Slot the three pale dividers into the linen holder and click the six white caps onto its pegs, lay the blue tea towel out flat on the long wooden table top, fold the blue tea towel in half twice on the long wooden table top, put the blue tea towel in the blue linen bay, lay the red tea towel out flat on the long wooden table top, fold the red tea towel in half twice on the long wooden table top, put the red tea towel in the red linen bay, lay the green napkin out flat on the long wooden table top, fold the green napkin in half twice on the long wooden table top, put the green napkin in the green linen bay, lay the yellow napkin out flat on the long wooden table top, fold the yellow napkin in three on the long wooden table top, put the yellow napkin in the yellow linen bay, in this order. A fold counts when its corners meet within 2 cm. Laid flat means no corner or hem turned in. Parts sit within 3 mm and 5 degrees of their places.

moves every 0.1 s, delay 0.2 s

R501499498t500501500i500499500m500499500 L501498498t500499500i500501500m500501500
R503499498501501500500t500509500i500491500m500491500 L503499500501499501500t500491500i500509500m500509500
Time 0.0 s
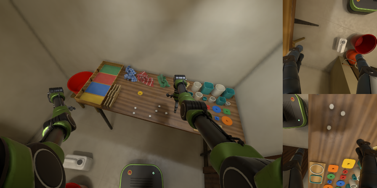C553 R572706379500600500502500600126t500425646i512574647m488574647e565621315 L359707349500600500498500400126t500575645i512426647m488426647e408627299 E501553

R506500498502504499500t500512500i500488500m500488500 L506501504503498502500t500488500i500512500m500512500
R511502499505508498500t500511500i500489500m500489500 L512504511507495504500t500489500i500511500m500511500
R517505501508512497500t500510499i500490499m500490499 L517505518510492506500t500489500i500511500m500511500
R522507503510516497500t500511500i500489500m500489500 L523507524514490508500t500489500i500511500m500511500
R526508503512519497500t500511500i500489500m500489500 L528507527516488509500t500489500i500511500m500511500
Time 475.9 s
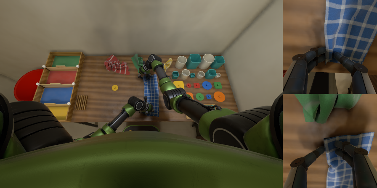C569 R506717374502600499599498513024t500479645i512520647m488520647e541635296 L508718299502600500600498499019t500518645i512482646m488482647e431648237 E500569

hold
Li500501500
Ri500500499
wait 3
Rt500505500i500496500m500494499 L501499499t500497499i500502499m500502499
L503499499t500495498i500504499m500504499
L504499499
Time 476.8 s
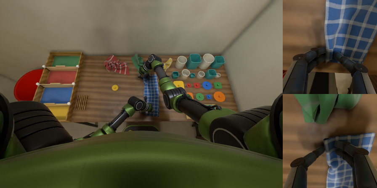C569 R506717374502600499599498513024t500479645i512520646m488520647e541634297 L508718299502600500600498499018t500518645i512483646m488483646e431648237 E500569

Rt500504500i500496500m500496500 L505499499
Ri500496500 L505500499t500498500
Rt500502499i500499500m500499500 L504500499t500498500m500502500
Rt500505498i500497499m500496499 Li500501500
Rt500505498i500497499 Lt500498500i500502500
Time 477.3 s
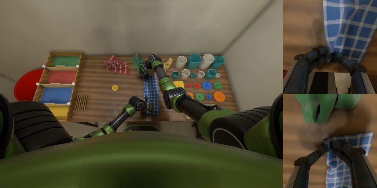C569 R506717374502600499599498513011t500486645i512514646m488513646e541634297 L509718299501600500600499499011t500514644i512486646m488486646e432648237 E500569

hold
Lt500498500m500502500
Ri500498500 Li500502499m500503499
Rt500501500m500499500 Lt500498499
Lt500498499i500502500m500503499
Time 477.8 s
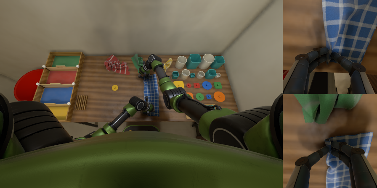C569 R506717374502600499599498513003t500490643i512512645m488510646e541634297 L510718299502600500600498499008t500512644i512488646m488487646e432648238 E500569

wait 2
Rt500499501i500501500m500501500 Lt500498500
Rt500501500i500499500m500499500
Rt500502500
Lm500503499
Rt500502499i500498499m500498499 Lt500498499
Rt500502499
hold
Ri500498500
Rm500499500 Li500501500
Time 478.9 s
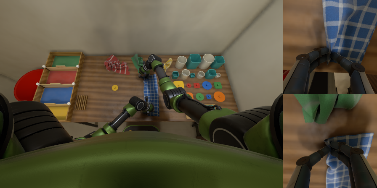C569 R506717374502600499599498513000t500492644i512510645m488508645e541634297 L510718299502600500600498499006t500511644i512490646m488487646e432648238 E500569

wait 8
R502498499 L501498499
R503496499501501500500 L501496499500500499500
R504493500500502501500 L501493498
R504490500500503501500 L501490498501500498500
R505486501500504502500 L501486497m500502500
R507484501500505502500 L501485497500500498500
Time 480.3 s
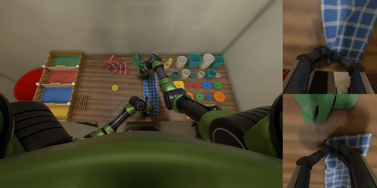C569 R507716374501600500599499512000t500492643i512509646m488508645e542635296 L510716298502600500600498499004t500510644i512490646m488489645e432648237 E500569

R507484501500505502500 L501485497
R506485501500505501500 L501486497500500498500t500498500
R505488500 L501488498
R504490500500502501500 L501491498i500501500m500502500
hold
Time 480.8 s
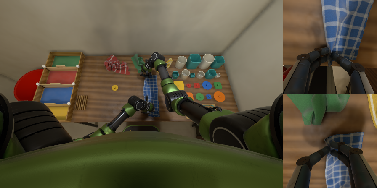C569 R509711375499600499600501506000t500492643i512509646m488508645e544637294 L510711298505600500600495499003t500510644i512490646m488490646e430648236 E500569

Lt500498500i500502500
Lm500502499
Lm500502499
Lt500498499i500502499m500503499
hold
R500498499 L500499499t500498499
R500496499500501500500 L501496499
R501493499 L501492499
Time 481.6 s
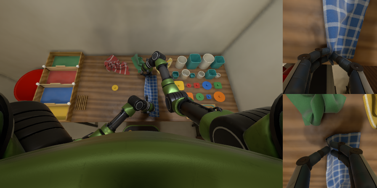C569 R510709375498600499600502505000t500492643i512509646m488508645e544637293 L511709297505600500600495499000t500508644i512492645m488492645e430648236 E500569

R502487499 L501487499500500499500
R503481500500501501500 L502482499500500498500
R504476500500502501500 L502477499
R504474500 L502473499500500498500
R504472500500502501500 L501471499500500498500
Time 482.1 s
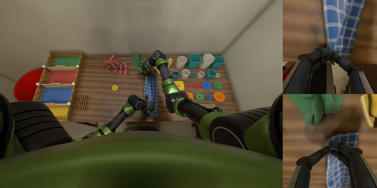C569 R510706375498600500600502504000t500492643i512509646m488508645e545638292 L511706297506600500600494499000t500508644i512493645m488492645e430648236 E500569

R504471500500502502500 L501471498500500498500
R504472500500502502500 L501471498500500498500
R503474500500502502500 L501473498500500498500
R503479499500502501500 L501478498
R502484499 L501484498
